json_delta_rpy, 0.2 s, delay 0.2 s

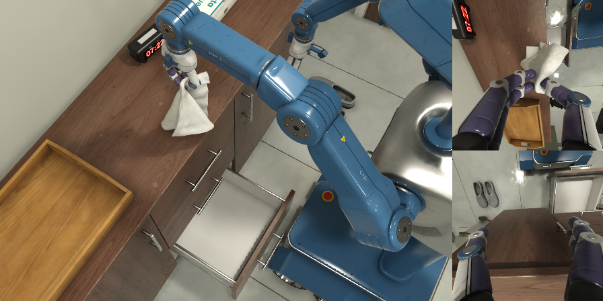R 501 -211 800, 0 -1 -100, 1 100 -1, 126, tips 0 -75 146, 12 74 147, -12 74 147. L 670 155 1053, 14 -3 -99, -97 20 -14, 3, tips 0 26 144, 12 5 144, -12 5 144. Camera 213 629 1955, 25 -36 -90, -85 -53 -2

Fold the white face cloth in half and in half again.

{"left": {"grip": 0.02}}
